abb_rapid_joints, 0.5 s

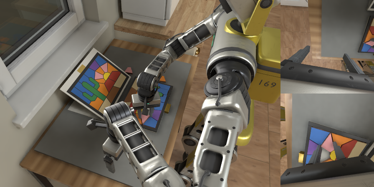R joints 43 -1 -78 93 -137 101 144, 302 81 45, 1 -1 -100, 87 49 0, 38. L joints 57 90 -68 132 -98 82 33, 296 341 170, 1 0 -100, -18 -98 0, 110. Torso joints 473. Base. Camera 132 637 839, 22 -63 -75, -94 -33 0
T_ROB_R: MoveAbsJ [43.5,-0.6,-78.2,93.3,-137.2,101.3,144.4], vmax, fine, tool0;
T_ROB_R: g_MoveTo 38.3;
T_ROB_L: MoveAbsJ [56.8,89.6,-67.8,131.8,-97.8,81.6,32.5], vmax, fine, tool0;
T_ROB_L: g_MoveTo 110.0;
Set_torso [473.2];
Set_base [0.0,0.0,0.0];

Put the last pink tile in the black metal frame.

T_ROB_R: MoveAbsJ [43.6,-0.5,-78.3,93.3,-137.1,101.2,144.0], vmax, fine, tool0;
T_ROB_R: g_MoveTo 53.3;
Set_base [-0.1,0.0,0.0];
